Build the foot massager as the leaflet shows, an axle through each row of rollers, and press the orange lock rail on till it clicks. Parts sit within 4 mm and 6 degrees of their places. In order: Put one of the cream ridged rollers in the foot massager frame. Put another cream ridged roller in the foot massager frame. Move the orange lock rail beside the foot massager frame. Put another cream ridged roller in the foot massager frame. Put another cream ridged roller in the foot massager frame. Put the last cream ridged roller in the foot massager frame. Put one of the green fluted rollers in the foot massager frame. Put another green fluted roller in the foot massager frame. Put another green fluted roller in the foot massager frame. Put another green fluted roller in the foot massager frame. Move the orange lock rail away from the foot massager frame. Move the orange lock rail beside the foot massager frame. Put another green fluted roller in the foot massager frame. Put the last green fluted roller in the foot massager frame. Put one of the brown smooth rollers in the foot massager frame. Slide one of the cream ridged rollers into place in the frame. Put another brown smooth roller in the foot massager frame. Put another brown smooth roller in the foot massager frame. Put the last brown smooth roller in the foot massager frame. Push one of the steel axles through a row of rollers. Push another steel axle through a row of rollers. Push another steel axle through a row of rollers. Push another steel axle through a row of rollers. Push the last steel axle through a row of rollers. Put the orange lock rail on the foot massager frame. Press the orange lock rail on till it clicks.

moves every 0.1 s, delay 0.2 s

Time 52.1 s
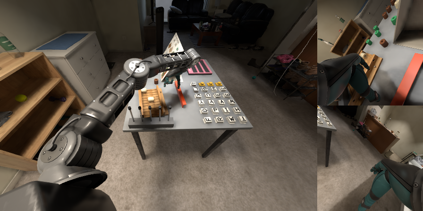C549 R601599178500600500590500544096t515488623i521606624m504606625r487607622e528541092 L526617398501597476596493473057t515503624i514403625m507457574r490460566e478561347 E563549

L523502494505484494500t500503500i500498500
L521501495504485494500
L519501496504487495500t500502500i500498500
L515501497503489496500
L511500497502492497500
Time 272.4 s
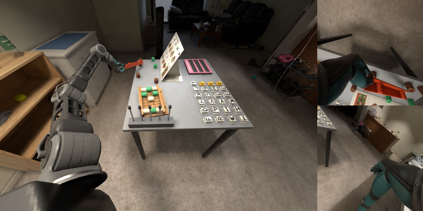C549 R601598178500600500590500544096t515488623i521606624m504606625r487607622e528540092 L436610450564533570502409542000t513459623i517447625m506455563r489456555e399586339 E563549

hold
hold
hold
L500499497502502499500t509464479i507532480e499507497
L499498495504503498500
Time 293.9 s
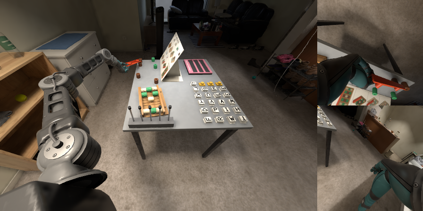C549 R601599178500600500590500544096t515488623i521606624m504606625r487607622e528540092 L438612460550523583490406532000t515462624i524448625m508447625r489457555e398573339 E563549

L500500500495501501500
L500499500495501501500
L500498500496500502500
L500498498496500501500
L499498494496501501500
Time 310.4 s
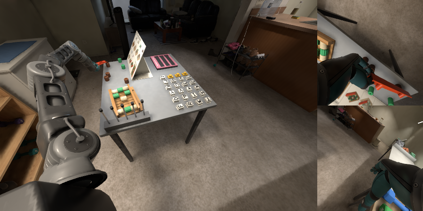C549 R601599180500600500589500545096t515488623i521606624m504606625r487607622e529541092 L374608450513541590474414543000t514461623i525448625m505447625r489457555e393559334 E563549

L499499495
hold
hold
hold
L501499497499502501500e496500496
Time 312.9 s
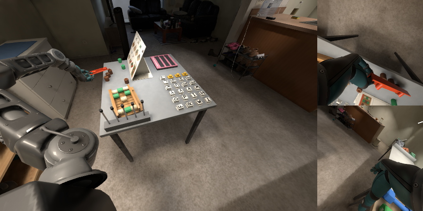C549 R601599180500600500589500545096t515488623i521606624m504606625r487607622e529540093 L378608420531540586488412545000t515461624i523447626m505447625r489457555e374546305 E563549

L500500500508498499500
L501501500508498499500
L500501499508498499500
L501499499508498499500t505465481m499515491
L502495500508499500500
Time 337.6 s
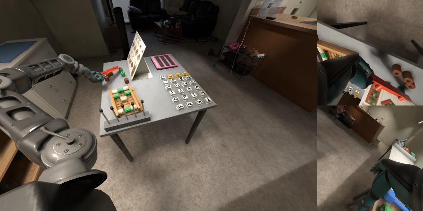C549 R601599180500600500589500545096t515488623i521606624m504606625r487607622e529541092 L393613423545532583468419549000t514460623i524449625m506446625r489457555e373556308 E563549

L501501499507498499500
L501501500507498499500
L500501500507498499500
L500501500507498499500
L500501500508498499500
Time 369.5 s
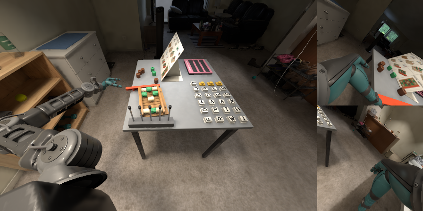C549 R601598178500600500590500544096t515488623i521606624m504606625r487607622e528540092 L429622417590533527532489406065t515509624i515402626m506456574r490459566e368588295 E563549

L532486517490505510500t500492499i500505498m500500501r500500501
L535487519489504512500t500490499i500508499e524444543
L535490521488501513500t500497500i500503500e531448542
L532494522489497513500t500485500i501515500m500500498r500500498e535456539
L531497523491494513500t500498500i500503500m500500499r500500499e538462537
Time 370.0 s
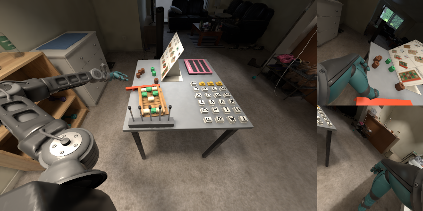C549 R601599178500600500590500544096t515488623i521606624m504606625r487607622e528540092 L444616424585552513528478407041t516491624i515414625m506456575r490459566e375562312 E563549

L531500525493491513500t501483498i501517498m500500498r500500498e539473535
L530501526496488512500t499502500i499498500m500500501r500500501e539481532
L529502526499486511500t499503500
L528502525502485510500
L528502524504484508500t500503500
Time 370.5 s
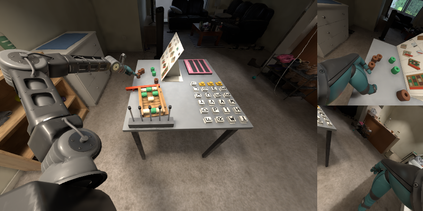C549 R601599178500600500590500544096t515488623i521606624m504606625r487607622e528540092 L459616436569571516546475415025t515481624i516425625m506456573r490459565e394546331 E563549

L527501522507484505500
L528500521509484503500t500499500i500501500
L528500518511485501500
L528500515512487500500
L526499513513489499500t500495500i500505500m500500499r500500499
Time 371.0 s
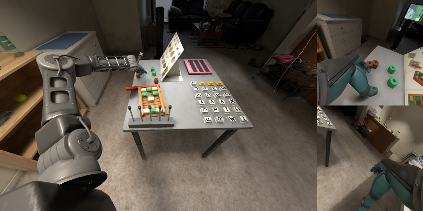C549 R600598178500600500590500544096t515488623i521606624m504606625r487607622e528540092 L474617449552574543571490430032t515485624i515421626m506456574r490459566e409557345 E563549

L524499511512490498500t500498500i500502500m500501500r500501500
L519499509509492498500t501495499i501505499m500500499r500500499
L514500507507494499500t500501500i500499500m500500501r500500501
L507500504504496500500
L503500501
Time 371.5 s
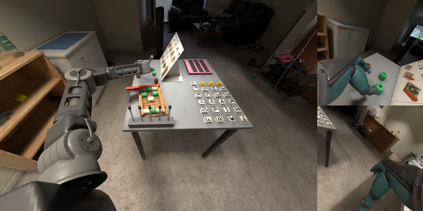C549 R601598178500600500590500544096t515488623i521606624m504606625r487607622e528540092 L484616455546564562581498441025t515481624i515425625m506457574r490460566e416572349 E563549

hold
hold
L503506504
L506512509
L510518513
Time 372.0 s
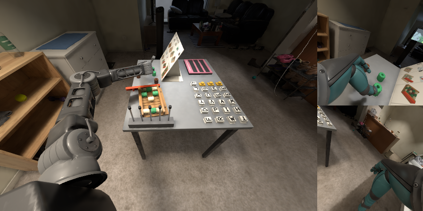C549 R601598178500600500590500544096t515488623i521606624m504606625r487607622e528540092 L486616455545562564582500443029t515483624i515423626m506457575r490460567e418576350 E563549

L510521514
L508523512
L505521509
L504518507
L504516505
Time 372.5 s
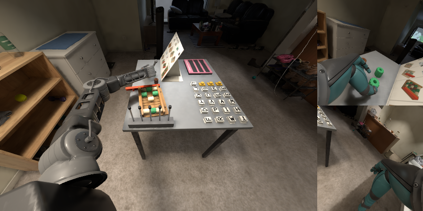C549 R601598178500600500590500544096t515488623i521606624m504606625r487607622e528540092 L490626461545562564582500443029t515483624i515423626m506457575r490460567e426587351 E563549

L504514505
L503511504
L502506503
hold
hold
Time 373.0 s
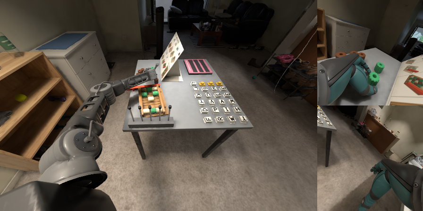C549 R601598178500600500590500544096t515488623i521606624m504606625r487607622e528540092 L492633464545562564582500443029t515483624i515423626m506457575r490460567e432593351 E563549

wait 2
Lt500495500i500505500
hold
Lt500495500i500506500
Lt500496500i500506500
Lt500496500i500506500
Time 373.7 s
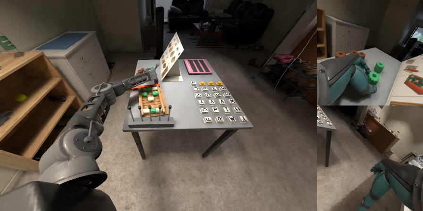C549 R601598178500600500590500544096t515488623i521606624m504606625r487607622e528540092 L492633464545562564582500443023t515480624i515427626m506457575r490460567e432593351 E563549

Lt500496500i500506500
Lt500498499i500504499r500500499
Lt501492498i501509497m500500498r500500498
Lt501487497i502514496m500500497r500500497
Lt501485497m500500497r500500497
Lt501485497m500500497r500500497
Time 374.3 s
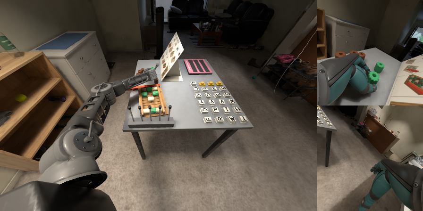C549 R601598178500600500590500544096t515488623i521606624m504606625r487607622e528540092 L492633464545562564582500443018t515478624i515432625m506456574r490460565e432593351 E563549

Lm500500497r500500497
Li501513497m500500497r500500497
Lm500500497r500500497
hold
L500499500m500500497r500499497
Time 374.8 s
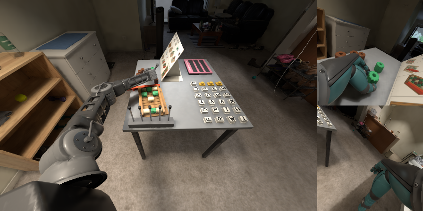C549 R601598178500600500590500544096t515488623i521606624m504606625r487607622e528540092 L492633464545562564582500443017t515477624i515432625m506456569r490459560e432593351 E563549

L500493499
L500484497m500500497r500499498
L500475496
L500468494m500499498r500499499
L502464489498502502500
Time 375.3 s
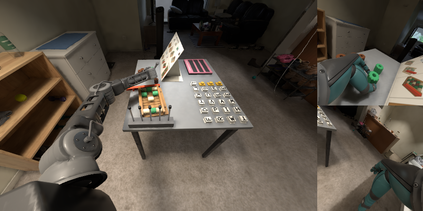C549 R601598178500600500590500544096t515488623i521606624m504606625r487607622e528540092 L492628463545562564582500443017t515477624i515432625m506456564r490458557e430591351 E563549

L503466483496504505500
L504476476493506508500
L505486470491508511500
L505493467490509513500
L505495467489509513500
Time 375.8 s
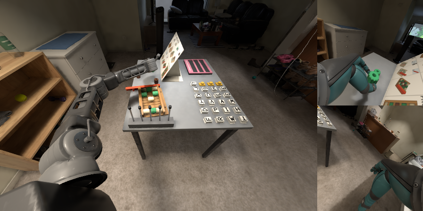C549 R601598178500600500590500544096t515488623i521606624m504606625r487607622e528540092 L493614455543570557579503438018t515476624i515432625m506455563r490458556e425583351 E563549

L505496468489509513500
L506495469489509513500
L506495468489509513500
L506495468489510513500
L505496468489510513500
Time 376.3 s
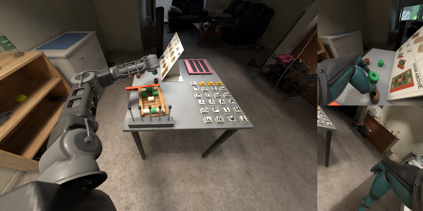C549 R601598178500600500590500544096t515488623i521606624m504606625r487607622e528540092 L495612437532587537566508426018t515476624i515432625m506455563r490458556e420576350 E563549

L505496468490509513500
L506496468490509513500
L507497467489509513500
L507497467489509513500
L506496467489509513500
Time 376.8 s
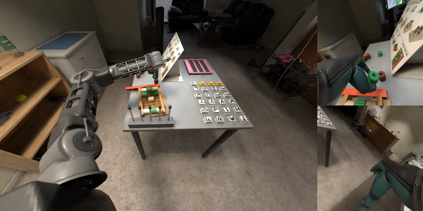C549 R601598178500600500590500544096t515488623i521606624m504606625r487607622e528540092 L496611420514597517551508414018t515476624i515432625m506455563r490458556e420575350 E563549

L505496468489509513500
L505496468489509513500e512506503
L506497467490509513500
L506497468490508512500e513502503
L506499474492507510500e509494503
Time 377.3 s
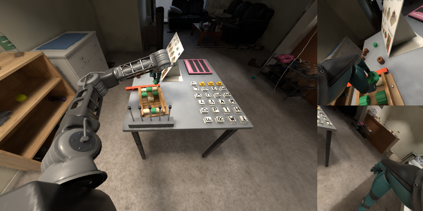C549 R601598178500600500590500544096t515488623i521606624m504606625r487607622e528540092 L498609402492600498536501407018t515476624i515432625m506455563r490458556e425579352 E563549

L504499483494505507500e505485503
Re499500500 L502499488495503505500e503483502
Re499501500 L502499488495503505500e503483501
Re499500500 L502499487496503505500e503484501
Re500501500 L503500486496504505500t500486496i503514496m500500499r500499500e504483501
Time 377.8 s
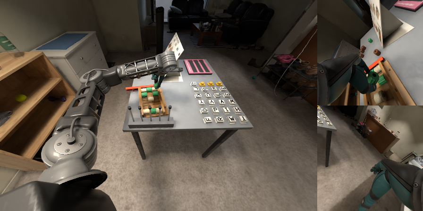C549 R600599178500600500590500544096t515488623i521606624m504606625r487607622e528540092 L500608391477597489526495404018t515476624i515432625m506455563r490458556e429576353 E563549

Re500500500 L503501485495504505500e504483500
L503501485495504506500e505483500
L502501485495504506500e506484500
Re500502499 L503505482495504506500e507486500
L503512477495504506500e507491500
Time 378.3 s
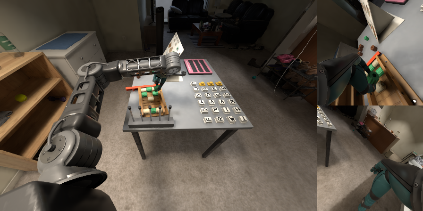C549 R601598178500600500590500544096t515488623i521606624m504606625r487607622e528540092 L500608383467593483520490403018t514477624i516432625m506455562r490457556e431567353 E563549

L503517476496503505500e507495500
L502520479498502503500
L501519485
L500517489
L500513493t502486497
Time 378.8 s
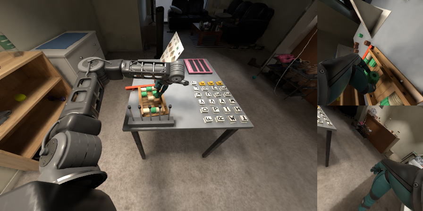C549 R602595177500600500589500546096t515488623i521606624m504606625r487607622e531538089 L499612369459589479518486403018t514477624i516432625m506455562r490457556e432560348 E563549

hold
L501502499
hold
L500500500
L499500500
L498502499
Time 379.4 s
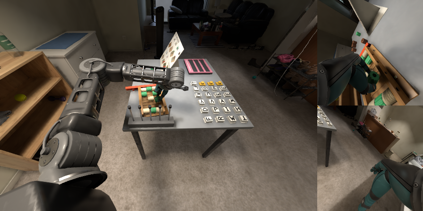C549 R602595177500600500589500546096t515488623i521606624m504606625r487607622e531538089 L499616366459589479518486403018t514477624i516432625m506455562r490457556e432561348 E563549

L497504499
L497505498
L497505499t503486497i501513497
L498505499
L499505500
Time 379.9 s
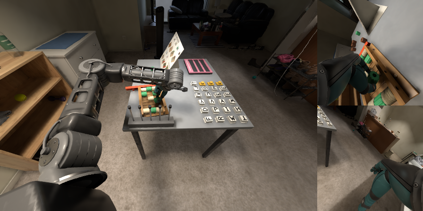C549 R602595177500600500589500546096t515488623i521606624m504606625r487607622e531538089 L498618366459589479518486403018t515477624i516432625m506455562r490457556e431562348 E563549

L500505499
L500506500
L500506500
L500506500
L500506500
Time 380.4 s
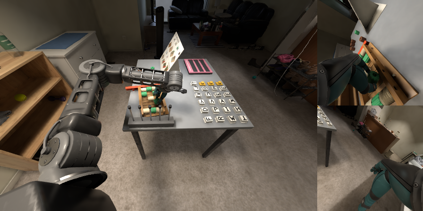C549 R602595177500600500589500546096t515488623i521606624m504606625r487607622e531538089 L497621366459589479518486403018t516476624i515432625m506455562r490457556e431562348 E563549

L500506500
L499505500
L500505500
L501505500
L501504500
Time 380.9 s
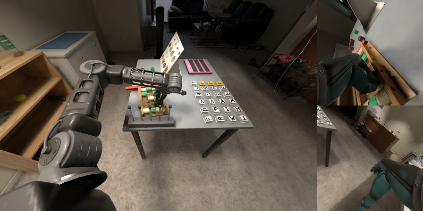C549 R602595177500600500589500546096t515488623i521606624m504606625r487607622e531538089 L497624366459589479518486403018t516476624i515432625m506455562r490457556e431563348 E563549

L501503500t500486497
L501503500
L502503501
L502503501
L502502500
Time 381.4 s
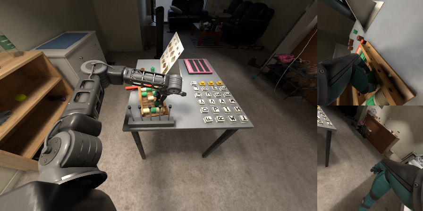C549 R602595177500600500589500546096t515488623i521606624m504606625r487607622e531538089 L498626366459589479518486403018t515476624i515432625m506455562r490457556e432563348 E563549

L502502500
hold
L501500500
L502500500
hold
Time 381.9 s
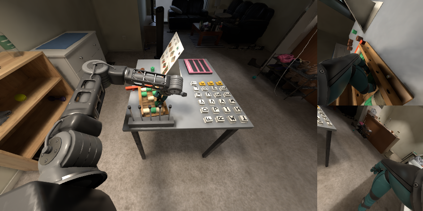C549 R602595177500600500589500546096t515488623i521606624m504606625r487607622e531538089 L499626366459589479519486403018t515476624i515432625m506455562r490457556e433563349 E563549

hold
hold
Lt501493499i501507499
Lt499500500i500501500
Lt500502500i500498500
Lt500503500i500497500
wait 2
Lt500499500
hold
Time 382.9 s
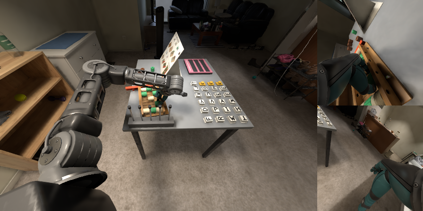C549 R602595177500600500589500546096t515488623i521606624m504606625r487607622e531538089 L499626366459589479518486403022t514479624i515429626m506455562r490457556e434563349 E563549

hold
hold
hold
L501493501
L502486501
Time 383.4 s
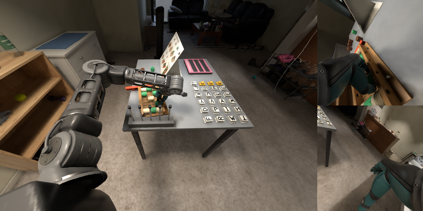C549 R602595177500600500589500546096t515488623i521606624m504606625r487607622e531538089 L499626366459589479518486403022t514478624i515428626m506455562r490457556e434563349 E563549

L503478503i500499500m500501502r500501502
L503473505m500501506r500501505
L501469510501498498500t501501500m500501509r500501505
L499469516503497495500m500500508r500501505e493494499
L495477523507495492500m500500505r500501504
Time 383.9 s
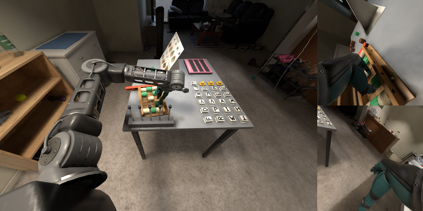C549 R602595177500600500589500546096t515488623i521606624m504606625r487607622e531538089 L500619367459589479518486403021t514478624i515428626m506456565r490458558e434562349 E563549

L492488528509493489500t500501500i500499499r500502504
L490495530510491487500m500500502
L490495530510491487500t500501501i500499500r500501502
L491496531511491487500t500501500
L492497532511491487500t500501500i500499500
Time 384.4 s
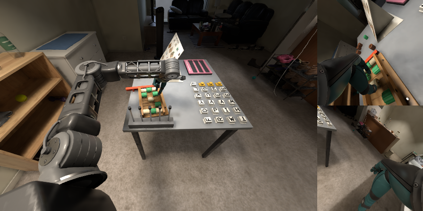C549 R600599178500600500590500544096t515488623i521606624m504606625r487607622e528540092 L501613383475596487525493403023t515480624i515427625m506457573r490460565e428566353 E563549

L493497531510492487500t500501500i500499500
L493497531510492487500
L492497531510492487500t500501500i500499500
L491497532511491487500t500501500i500499500
L491497531511491487500
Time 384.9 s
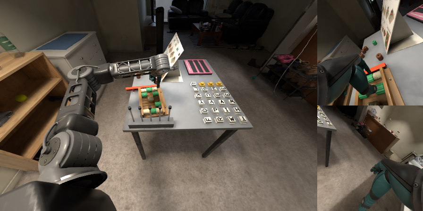C549 R601599178500600500590500544096t515488623i521606624m504606625r487607622e528540092 L498611399499600502539502408025t515481624i515425625m506457574r490460566e420570351 E563549

L492497531511491487500t500501500i500499500e490509496
L492497531510492487500
L491497531510492487500t500501500i500499500
L491499534511491487500
L491503537511491487500
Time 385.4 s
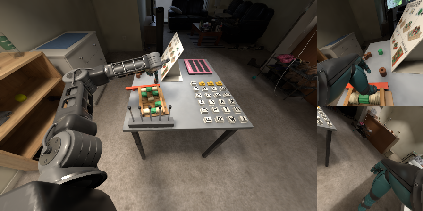C549 R600599178500600500590500544096t515488623i521606624m504606625r487607622e528540092 L495609416520596521554507416027t515482624i515424625m506457574r490460566e415573349 E563549

L491507540510492487500
L490510542509492488500
L491512543509493489500
L492514543508494490500
L493515543508494491500
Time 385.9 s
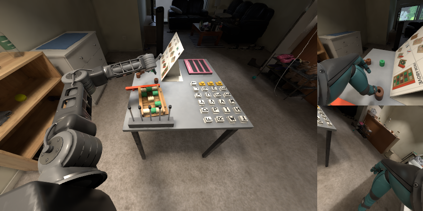C549 R600598178500600500590500544096t515488623i521606624m504606625r487607622e528540092 L491610439537583542568506427028t515483624i515423625m506457574r490460566e415573349 E563549

L493515543507494491500e522494508
L493515542507494491500e526494508
L493516541507494491500e529496508
L493517539507494492500e532500508
L493514535507495493500
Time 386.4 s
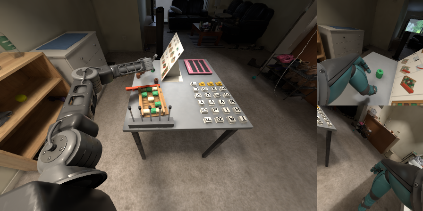C549 R601599178500600500590500544096t515488623i521606624m504606625r487607622e528540092 L488617459544571555575503435028t515483624i515423625m506457574r490460566e423572352 E563549

L495510528505496494500
L497508521503497496500
L499504512502498498500
hold
hold
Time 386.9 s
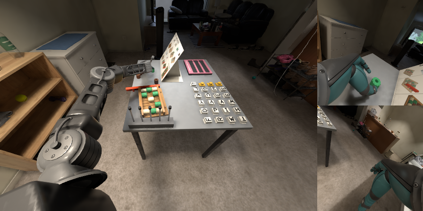C549 R600599178500600500590500544096t515488623i521606624m504606625r487607622e528540092 L485624476547560564581500441028t515483624i515423625m506457574r490460566e438574354 E563549

hold
L501505501
L502511503
L503515504
L504515505
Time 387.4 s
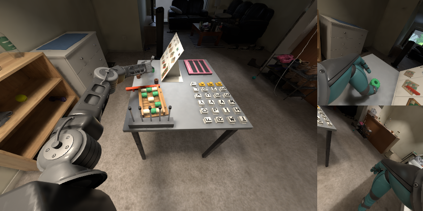C549 R601599178500600500590500544096t515488623i521606624m504606625r487607622e528540092 L485625477547559565581500441028t515483624i515423625m506457574r490460566e440574354 E563549

L504514505
L504512505
L503510505
L503508504
L502505503
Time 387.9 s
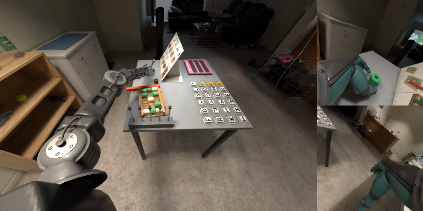C549 R601599178500600500590500544096t515488623i521606624m504606625r487607622e528540092 L487632480547559565581500441028t515483624i515423625m506457574r490460566e449579354 E563549

hold
hold
hold
L501498501t500499500i500501500
L503497501t501494499i501505499m500500499r500500499
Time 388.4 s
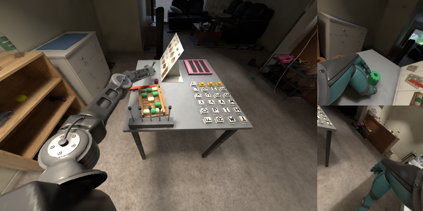C549 R601599178500600500590500544096t515488623i521606624m504606625r487607622e528540092 L488634481547559565581500441028t515483624i515423625m506457574r490460566e453582354 E563549

Lt500499500i500501500m499500500r500499500
Lr500499500
Lm500500501r500500501
Lt500501500
Lt500495500i500505500
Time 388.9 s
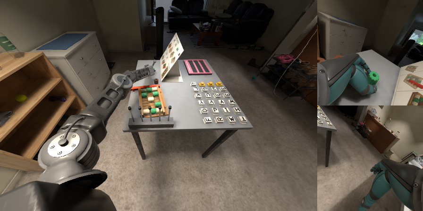C549 R600599178500600500590500544096t515488623i521606624m504606625r487607622e528540092 L489633481547559565581500441026t515481624i515425625m506457574r490459566e454582353 E563549

Li500505500
Lt500495500i500505500
Lt500496500i500505500
Lt500501500i500505500
Lt500496499i500504499m500500499r500500499
Lt501490498i501509498m500500497r500500497
Lt501484496i501512496
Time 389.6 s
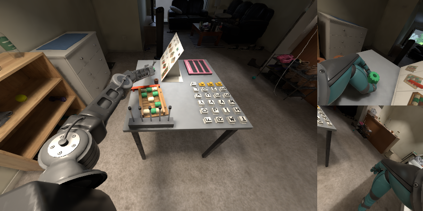C549 R601599178500600500590500544096t515488623i521606624m504606625r487607622e528540092 L489633481547559565581500441019t515478624i515431626m506457574r490460566e454582353 E563549

Lm500500497r500500497
Lt501485497i502513497m500500497r500500497
Lt501490498i502509498m500500497r500500497
Lt500494499i501506499m500500497r500500497e497504500
Lm500500497r500500497
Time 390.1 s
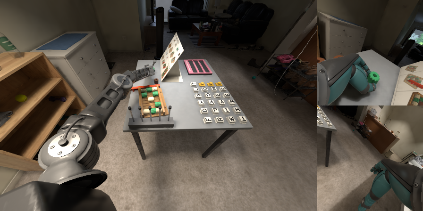C549 R601599178500600500590500544096t515488623i521606624m504606625r487607622e528540092 L489633481547559565581500441015t515474624i515432625m506457570r490460562e454582353 E563549

Lt500495499m500500497r500499498e496507500
L500499501m500499498
Le497508499
hold
Le496508499
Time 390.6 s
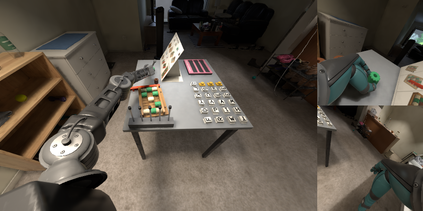C549 R601599178500600500590500544096t515488623i521606624m504606625r487607622e528540092 L489633481547560565581500441016t515475624i515431625m506456566r490459559e453585353 E563549

hold
Le498508498
hold
Le499508498
hold
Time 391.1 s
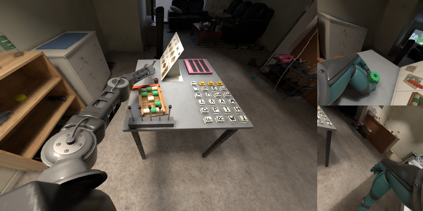C549 R602596177500600500589500546096t515488623i521606624m504606625r487607622e531538089 L484630477546560566582500443016t515475624i515431625m506456565r490459559e450585348 E563549

Le500508498
L500499500
Le501509497
hold
Le503509497
